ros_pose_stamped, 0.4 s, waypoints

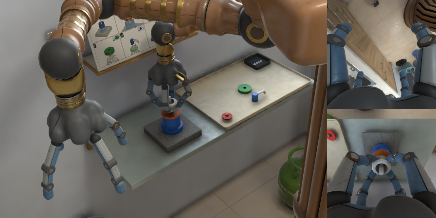R 447 434 148, 0 0 -100, 38 93 0, 47, tips 0 -33 179, 33 0 178, 0 34 179, -34 0 178. L -64 729 400, 0 0 -100, 57 -82 0, 195, tips 0 110 179, 110 0 179, 0 -110 179, -110 0 179. Camera -844 660 1107, 79 -12 -60, -21 -97 -8
right_pose: {position: {x: 0.4470, y: 0.4343, z: 0.1479}, orientation: {x: -0.193, y: -0.981, z: 0.000, w: 0.000}}
right_gripper: {position: 0.0472}
right_thumb: {thumb_x: 0.0000, thumb_y: -0.0329, thumb_z: 0.1788}
right_index: {index_x: 0.0331, index_y: -0.0004, index_z: 0.1784}
right_middle: {middle_x: 0.0001, middle_y: 0.0340, middle_z: 0.1787}
right_ring: {ring_x: -0.0340, ring_y: 0.0000, ring_z: 0.1782}
left_pose: {position: {x: -0.0644, y: 0.7288, z: 0.3999}, orientation: {x: -0.954, y: -0.299, z: 0.001, w: 0.002}}
left_gripper: {position: 0.1954}
left_thumb: {thumb_x: 0.0000, thumb_y: 0.1098, thumb_z: 0.1788}
left_index: {index_x: 0.1098, index_y: 0.0000, index_z: 0.1788}
left_middle: {middle_x: 0.0000, middle_y: -0.1099, middle_z: 0.1788}
left_ring: {ring_x: -0.1098, ring_y: 0.0000, ring_z: 0.1788}

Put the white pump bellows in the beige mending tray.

right_pose: {position: {x: 0.4477, y: 0.4317, z: 0.2211}, orientation: {x: -0.193, y: -0.981, z: 0.000, w: 0.001}}
right_gripper: {position: 0.0325}
right_thumb: {thumb_x: 0.0000, thumb_y: -0.0254, thumb_z: 0.1758}
right_index: {index_x: 0.0231, index_y: -0.0004, index_z: 0.1741}
right_middle: {middle_x: 0.0001, middle_y: 0.0222, middle_z: 0.1742}
right_ring: {ring_x: -0.0239, ring_y: 0.0000, ring_z: 0.1739}
left_pose: {position: {x: -0.0644, y: 0.7286, z: 0.4000}, orientation: {x: -0.954, y: -0.299, z: 0.001, w: 0.002}}
